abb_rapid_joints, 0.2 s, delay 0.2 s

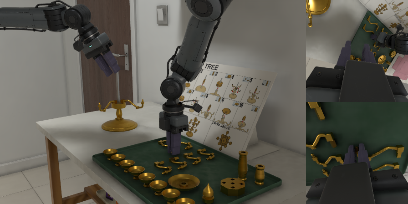R joints 35 29 -93 70 -42 -32 -48, 324 -182 18, 0 0 -100, 24 97 0, 11. L joints -11 35 -47 128 -11 -65 79, 278 50 263, 38 -31 -87, 9 -92 37, 29. Torso joints 701. Base. Camera -497 -855 450, 71 66 -25, 67 -74 -2
T_ROB_R: MoveAbsJ [35.4,28.8,-92.6,70.5,-41.8,-32.3,-47.8], vmax, fine, tool0;
T_ROB_R: g_MoveTo 11.1;
T_ROB_L: MoveAbsJ [-11.3,34.6,-47.4,128.1,-10.8,-65.4,79.0], vmax, fine, tool0;
T_ROB_L: g_MoveTo 29.1;
Set_torso [701.0];
Set_base [0.0,0.0,0.0];

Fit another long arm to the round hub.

T_ROB_R: MoveAbsJ [35.6,29.4,-92.4,71.7,-42.4,-32.8,-47.2], vmax, fine, tool0;
T_ROB_R: g_MoveTo 0.0;
Set_base [0.1,0.2,0.0];
